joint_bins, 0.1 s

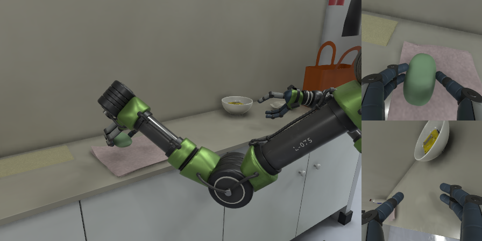R joints 8 6 114 85 -61 90, 638 -112 85, 74 52 -42, 0 -63 -77, 70, tips 0 -44 145, 12 43 147, -12 43 147. L joints 36 38 87 55 -103 71, 690 506 79, 64 9 -77, 14 -99 0, 52, tips 0 34 145, 12 -33 146, -12 -37 147. Torso joints 461. Camera -109 766 436, 80 -49 -35, -53 -85 -1

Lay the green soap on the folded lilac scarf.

128 128 128 128 128 128 141 128 128 128 128 128 128 128 128 128 125 124 130 126 132 128 75 128 128 128 128 128 128 128 128 128 128
